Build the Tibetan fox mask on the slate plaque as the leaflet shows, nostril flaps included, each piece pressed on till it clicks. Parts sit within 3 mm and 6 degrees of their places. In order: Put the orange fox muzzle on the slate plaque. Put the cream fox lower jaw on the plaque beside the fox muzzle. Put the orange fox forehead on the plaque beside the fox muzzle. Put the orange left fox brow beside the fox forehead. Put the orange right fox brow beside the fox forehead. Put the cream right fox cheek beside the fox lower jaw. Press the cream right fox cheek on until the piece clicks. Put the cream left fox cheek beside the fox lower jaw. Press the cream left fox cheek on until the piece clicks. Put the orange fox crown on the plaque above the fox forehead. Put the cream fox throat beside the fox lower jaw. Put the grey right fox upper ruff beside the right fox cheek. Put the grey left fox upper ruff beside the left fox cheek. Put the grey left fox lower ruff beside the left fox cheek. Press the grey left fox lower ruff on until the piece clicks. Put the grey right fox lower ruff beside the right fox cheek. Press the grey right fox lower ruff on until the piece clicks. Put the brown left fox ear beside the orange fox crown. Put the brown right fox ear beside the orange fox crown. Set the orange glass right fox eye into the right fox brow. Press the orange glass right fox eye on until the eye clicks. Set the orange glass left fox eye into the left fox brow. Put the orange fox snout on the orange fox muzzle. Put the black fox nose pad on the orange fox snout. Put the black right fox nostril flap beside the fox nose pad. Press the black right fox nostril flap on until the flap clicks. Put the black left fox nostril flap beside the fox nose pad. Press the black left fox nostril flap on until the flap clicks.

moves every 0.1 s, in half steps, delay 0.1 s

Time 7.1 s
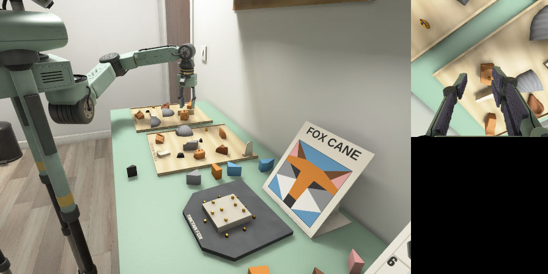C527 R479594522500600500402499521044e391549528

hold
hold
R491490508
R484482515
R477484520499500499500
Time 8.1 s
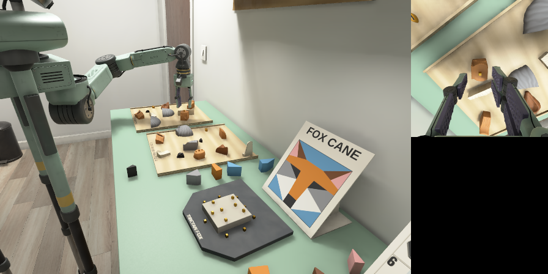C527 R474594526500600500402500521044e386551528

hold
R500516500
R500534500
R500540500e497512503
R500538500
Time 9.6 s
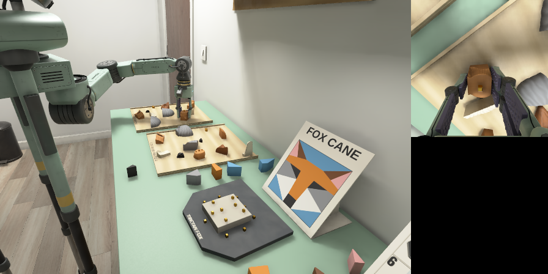C527 R475607526500600499402500521037e385557530

hold
hold
hold
hold
R500474500
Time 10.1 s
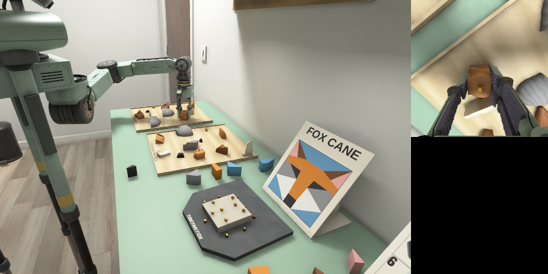C527 R475607526500600499402500521034e385557530

R500450497
R504432482501508499500e510464493
R509430463500516500500e517462492
R515438444500524500500e526468492
R519456428500530500500e531476492
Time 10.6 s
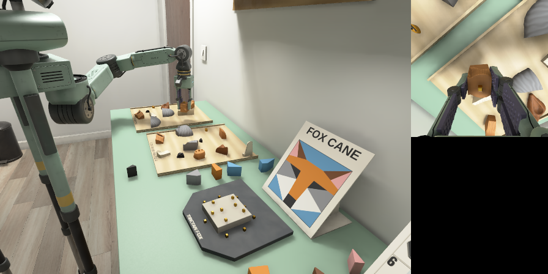C527 R476591519500600500405500531034e388550528

R522478411500536500500e538486493
R525490400499542501500e545494495
R526496396499544501500e555498493
R528498394500544500500e558498490
R526498393500546500500e565498486
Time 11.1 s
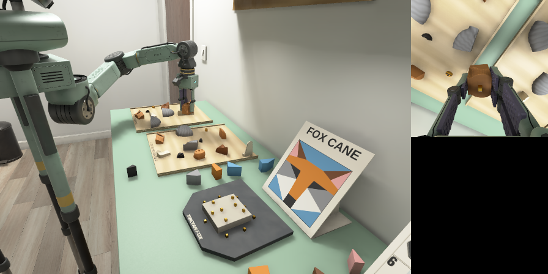C527 R482588496500600500421500561034e398547526

R525496394497546500500e567496482
R525496394497544500500
R526498393499544499500
R526498393500544500500
R526496396500544500500e578494462
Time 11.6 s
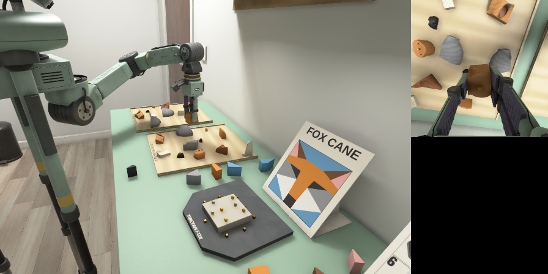C527 R489588465499600500456499590034e421546519

R526496393499546499500e578492457
R525496394499544499500e577496452
R525498394499544501500e578498445
R526498396499544501500e575498440
R526498393499546499500e574498433
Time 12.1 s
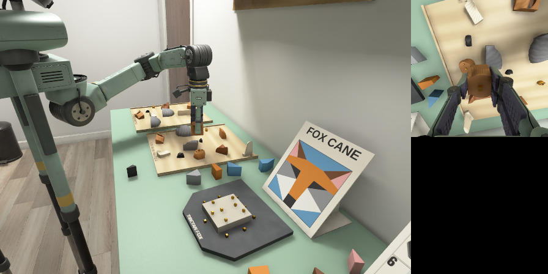C527 R495587439499600500492500600034e438545509

R526496393499544499500e570500428
R526496393499544499500e567500423
R526498396499544499500e561502420
R526498393499544499500e557502416
R526496396499544499500e550504414
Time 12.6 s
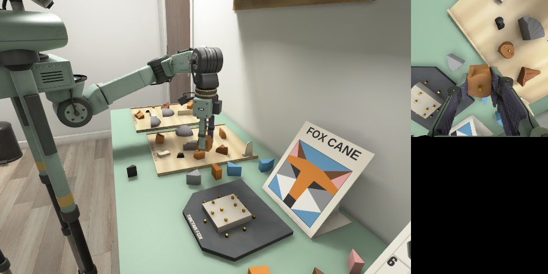C527 R503586407499600500537500593034e459545483

R525496397499544499500e546502407
R525498394499544499500e540504404
R526498396500544497500e535502398
R526498396500544497500e529504396
R526498396499544499500e520504395
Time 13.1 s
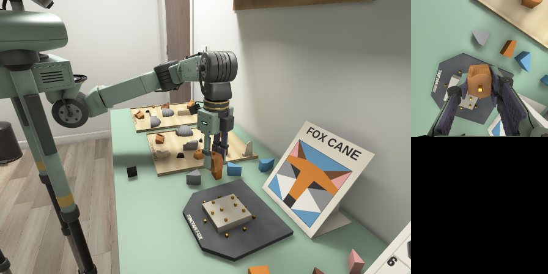C527 R510585379499600501571500571034e470546457

R525504397499544499500e515506393
R523516410499538499500e509512407
R519530431499530499500e506518429
R513536462500516497500
R506538483500508497500
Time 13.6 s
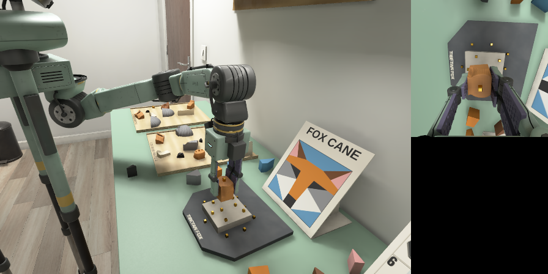C527 R514591358499600501589500546034e472549435

R503524497499502499500
hold
hold
hold
R497500506
R493504510
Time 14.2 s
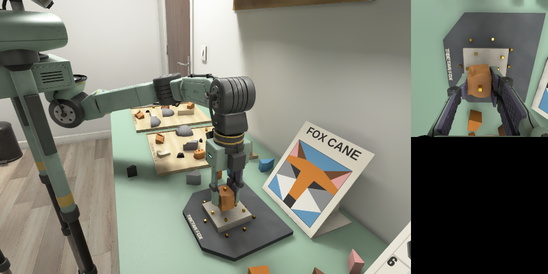C527 R515594358500600500589500545034e472551435

R493514507
R496522501
R500520500
R501512501
R500506500
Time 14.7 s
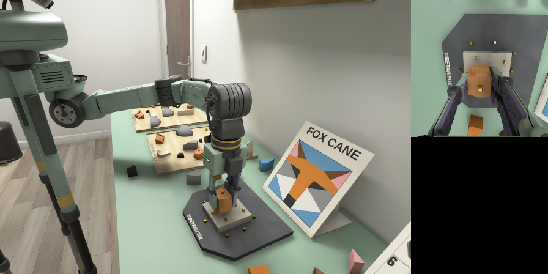C527 R514598359500600500589500545034e473553438

R500504500
R500504500
R500504500
R500504500
hold
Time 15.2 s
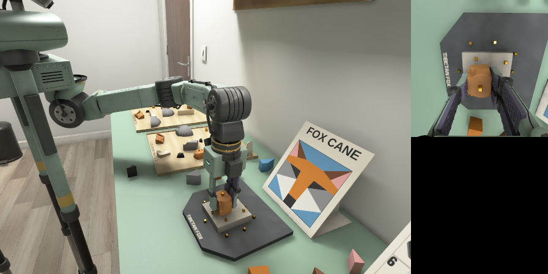C527 R514599359500600500589500545034e473554438

hold
hold
R500502500
R500506500
R500510500
R500508500
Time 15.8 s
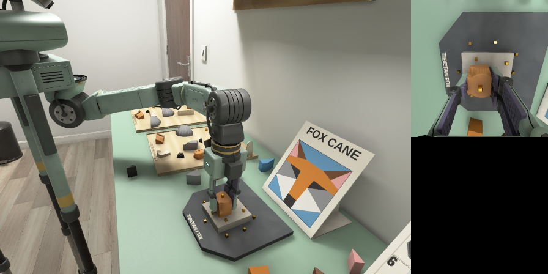C527 R514600359500600500589500545034e473555438

hold
hold
R500502503
R500500503500500500515
R500500503500500500506
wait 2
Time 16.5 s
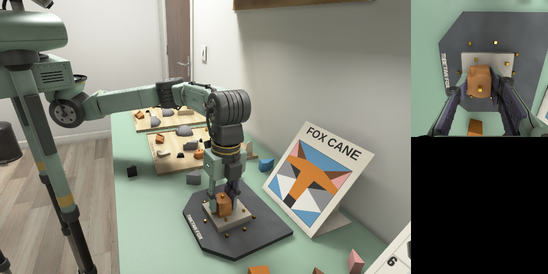C527 R514600359500600501589500545038e473555438

R500496497
R499476499e497478491
R500452500
R501434504500502500500
R503432511500506500485
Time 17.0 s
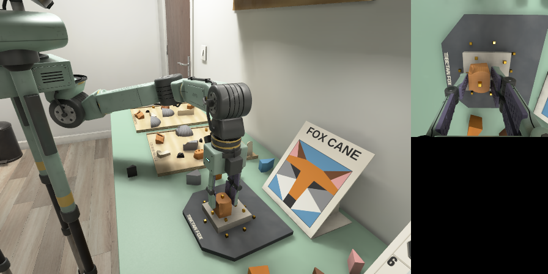C527 R514595359500600500589500545041e473551438

R513440533500518500500
R522458557500530500500
R532476584500542500500e497488554
R536490596500548500500e495494566
R538498601500550500500e495504569
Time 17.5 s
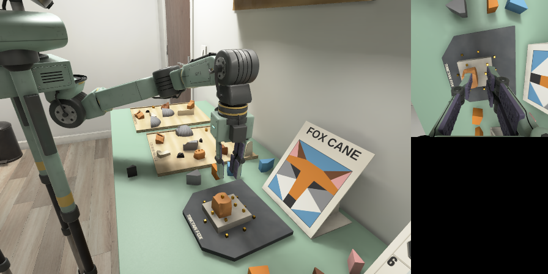C527 R518582371500600500597500525026e471546444

R538502601501552501500e494508562
R539500602501554501500e493508558
R539500599500552500500e491508554
R539500602500552500500e484496555
R538502601501552499500e481486549
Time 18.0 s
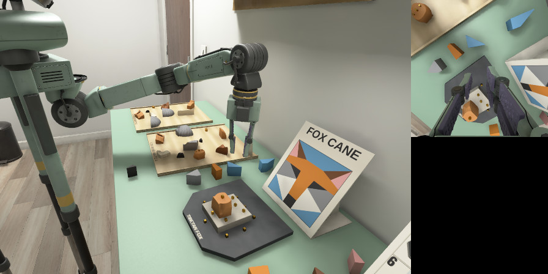C527 R529582400500600500596500473026e469547463

R538500601501552499500e484492544
R538500601500552500500e488502537
R539504602500552500500e490506532
R535510595500550500500e493510527
R529522581501542499500e494514525
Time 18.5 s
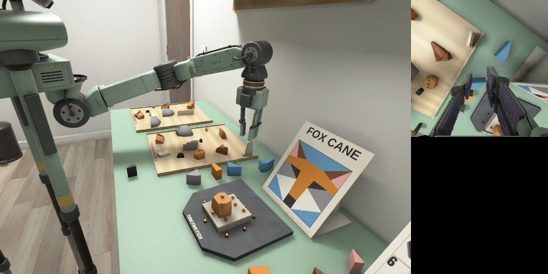C527 R539582425500600500576500435026e466547472

R524534564501532499500e498518521
R514540537500520500500e497518517
R506538514e499516513
R501524501501502499500e503512506
hold
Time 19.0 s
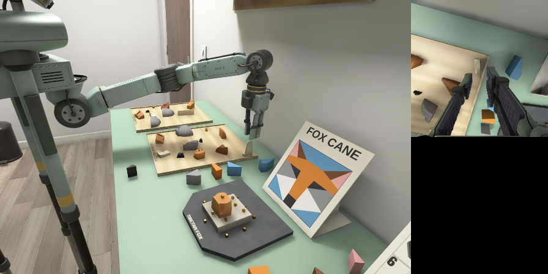C527 R544591439500600499558500418026e465551477

hold
hold
R499514501500494500493
R496528501500490500500
R496536501
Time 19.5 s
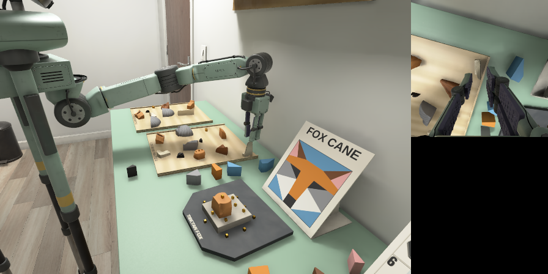C527 R544592439500600500559500419024e465553477

R499532501
R501520501
R500508500
hold
hold
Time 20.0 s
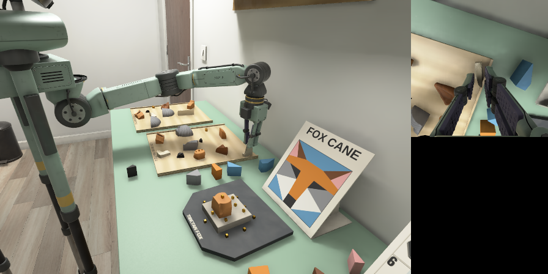C527 R543599439500600500561500421019e465556480

R500500500500500500481
hold
hold
hold
hold
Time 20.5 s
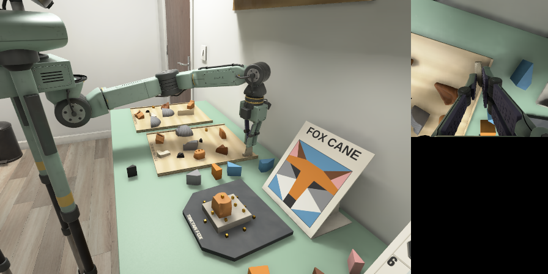C527 R543599439500600500561500421009e465556480

hold
hold
hold
R500474500
R499448499
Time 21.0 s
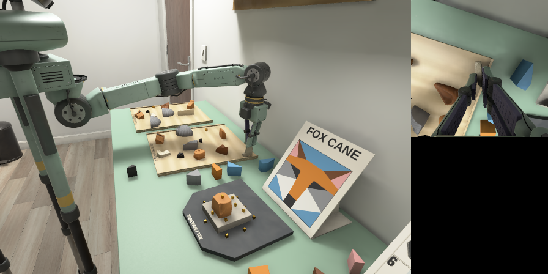C527 R543599439500600500561500421008e465556480

R496430493500496500500e499458482
R494428483500492500500
R483436457500480500500
R472450432500468500500
R462468413501460501500
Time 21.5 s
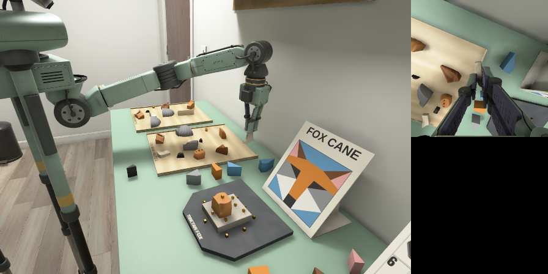C527 R540581431500600500572500430008e465547474

R458478401500454500500e506480469
R457486396500450500500e506480466
R457486399499450501500e509484460
R458486398499452501500e509486455
R458486398499452501500e509484449
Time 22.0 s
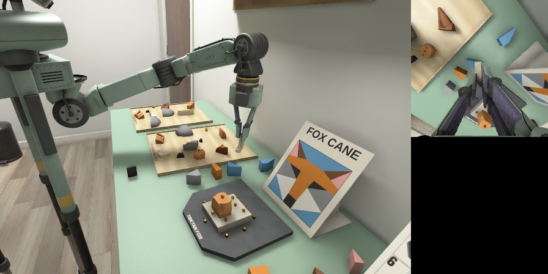C527 R529576407500600501593500464008e466543466

R457486396500450500500e507484445
R457484396500450500500e505486442
R457486396500450500500e503484435
R457486396499450501500e500484432
R457490396499450499500e499486431
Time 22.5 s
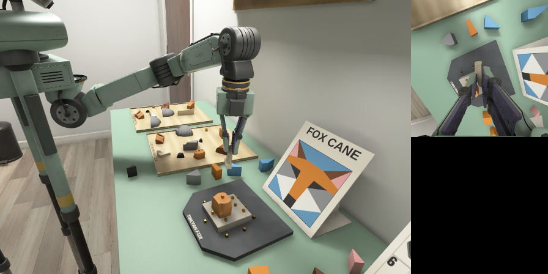C527 R518573379500600501600500508008e468538451

R460500402499452499500e499492434
R465518416500460500500e500502446
R474534436499470501500e503510463
R483544463499482501500
R494540486
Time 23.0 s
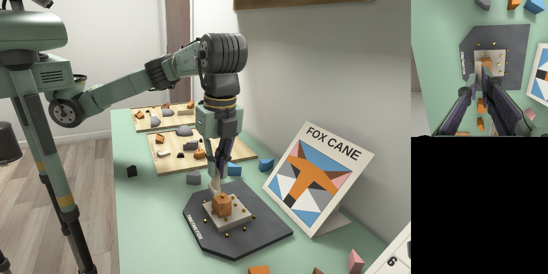C527 R509576357499600500590500543008e468537435

R500526497499498499500
hold
R499500501500500500500
hold
R500502500
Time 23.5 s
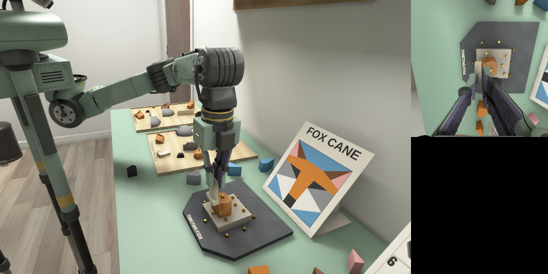C527 R508581356500600500590500544008e469540435

R500516500
R500530500
R500538500
R500536500
R500524500
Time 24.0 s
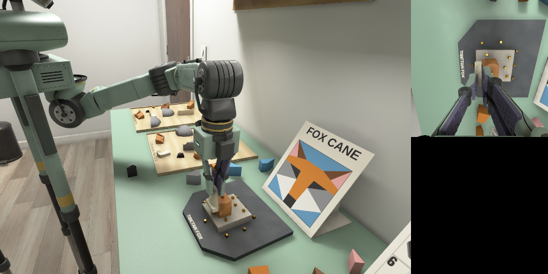C527 R508587356500600500590500544008e470543436

R503512500
R501506499
R500506500
R500506500
R500504500
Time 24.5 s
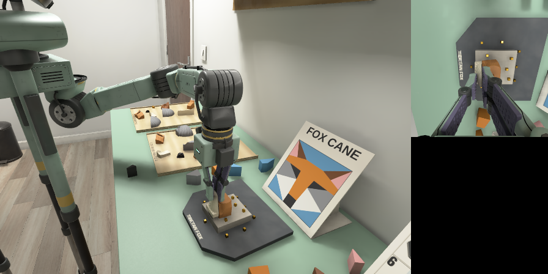C527 R508591356500600500590500544008e471545437

Re497494503
hold
hold
hold
R500504500
R500508500
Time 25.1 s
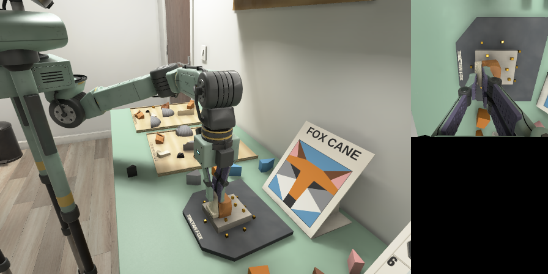C527 R508591356500600500590500544008e471544437

R500510500
R500508500
hold
hold
R499504501
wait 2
R500502500
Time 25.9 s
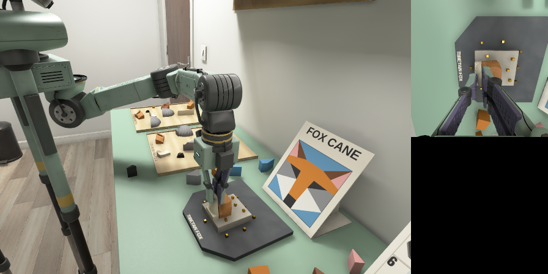C527 R508592356500600500590500544008e471545437

R500500500500500500514
R499498501500500500506
hold
hold
R501496499
R501476499
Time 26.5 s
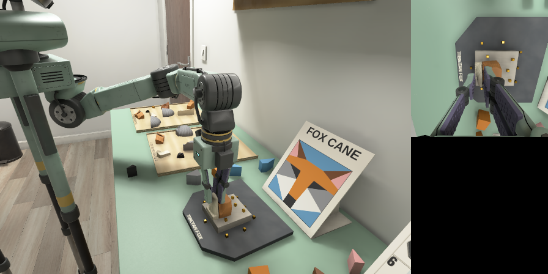C527 R508592356500600500590500544015e471545437

R500454503500498500500
R496446521500494500500
R494452542500488500500e490470535
R491466573500478500500e488470568
R487482595500470500523e485478593
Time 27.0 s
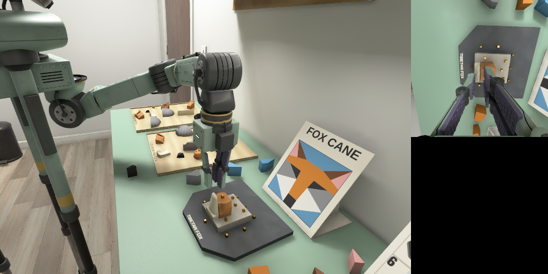C527 R508582361500600500588500548015e469540440

R484496606500468503500e482488602
R485502610500466503500e477492602
R484504612501466501500e470494603
R484504612501466501500e461494600
R484504609501466501500e457496593
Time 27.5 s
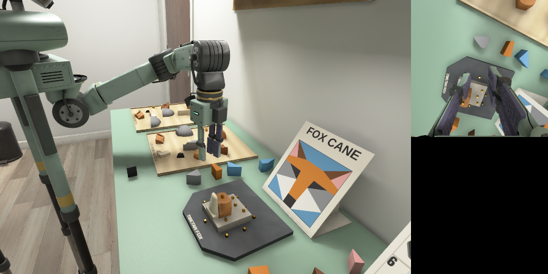C527 R504580388500600500570500572035e463536467

R484504612501466501500e451496590
R484504612501466501500e447500589
R484504609500466503500e443500582
R484506609500468503500e440502576
R484504612501466501500e434502573
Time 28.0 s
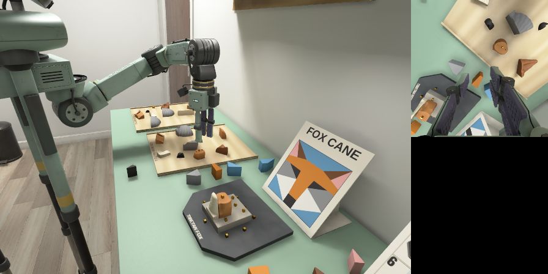C527 R500581417500600500544500590038e450536491

R485504610501466501500e433502566
R485504613501466501500e432504562
R485504607500468500500e432506556
R484504609500466500500e430506549
R485506610501466501500e430506543
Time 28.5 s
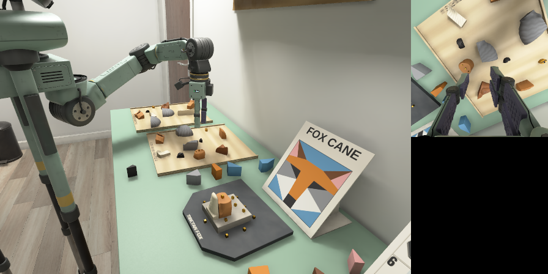C527 R496582447500600499515501599038e432537509

R485504610501468501500e435506536
R484504612501466501500e435506534
R482504610501466501500e436506529
R484504609503466500500e442506524
R484504609503466500500e446506519
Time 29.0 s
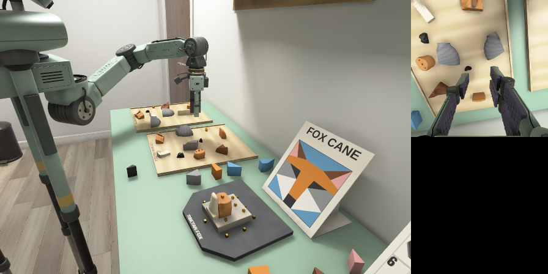C527 R491583476500600499483501599038e414539519

R484504609500468500500e449506517
R485504610500468500500e455506514
R485504610500466500500e462504510
R485504610503466500500e466506508
R485504610503466500500e472504505
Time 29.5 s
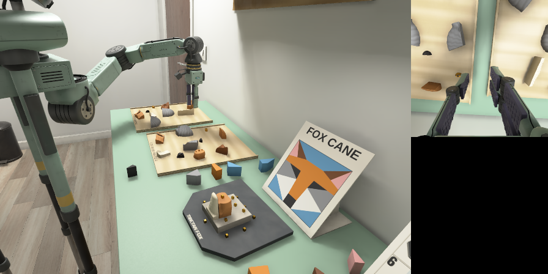C527 R487584509500600499451501587038e399541524

R484504609501466501500e476504504
R484504609503466500500e484504504
R485504610501466499500e490506504
R485504607501468499500e497506503
R484504609503468500500e504506501
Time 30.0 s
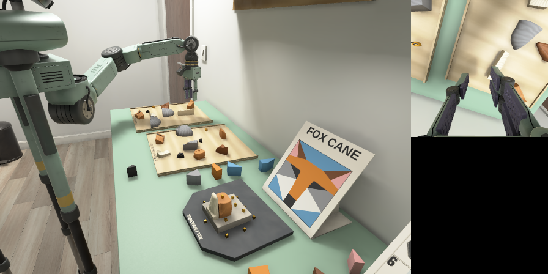C527 R483585535500600499429500570038e395542525

R484508609501468501500e511508500
R487512603500468500500e520510500
R488524590503472500500
R491536571503478500500
R497542542503488500500
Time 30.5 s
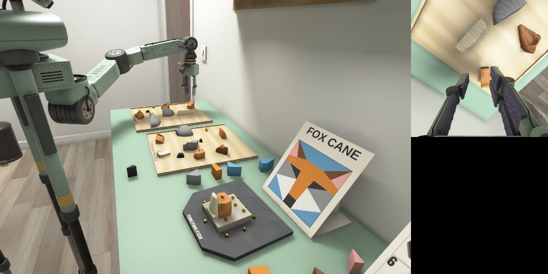C527 R478589565499600499411500545038e400547526

R500540517501494499500
R501524501
hold
hold
hold
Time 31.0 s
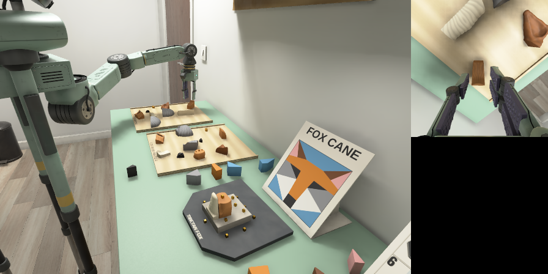C527 R478596568500600500409500541038e399550527

R503516500
R504530499
R504538499
R503534500e497510503
R500534500
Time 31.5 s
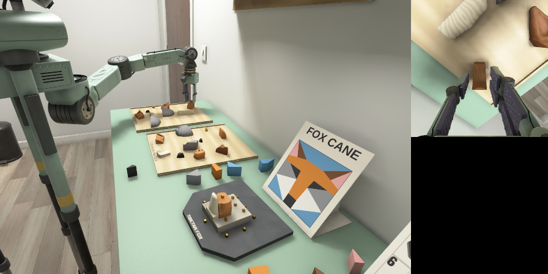C527 R479602568500600500409500541038e399553528

R499530501
R500520500
R500508500
hold
hold
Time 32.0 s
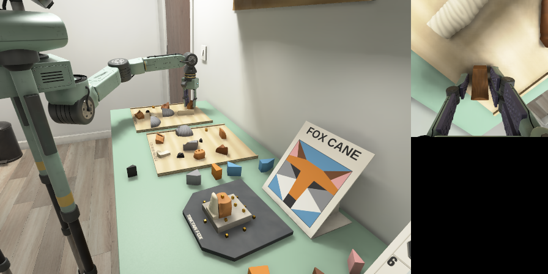C527 R479607568500600500409500541038e398555528

R500500500501500501482
hold
R501500499500500500500
hold
hold
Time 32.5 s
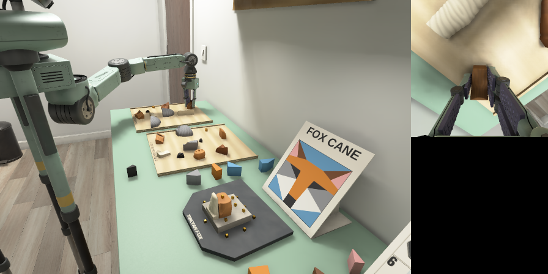C527 R479607568500600500409500541027e399555528

hold
hold
R500500500500500500504
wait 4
R500478497
R500452492500504500500
R506432472500516500500e500464492
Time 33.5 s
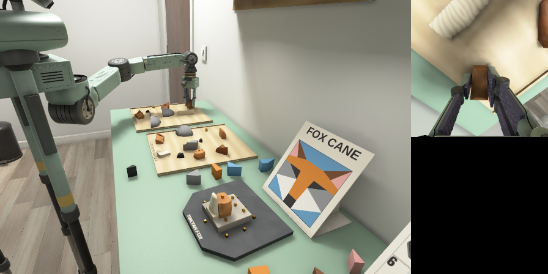C527 R479605568500600500409500541026e399554528

R513430448500528500500e499460490
R516444428500538500500e496468493
R519464417499544501500e494480494
R520480407499552501500e497488497
R522490400499554501500e501496499
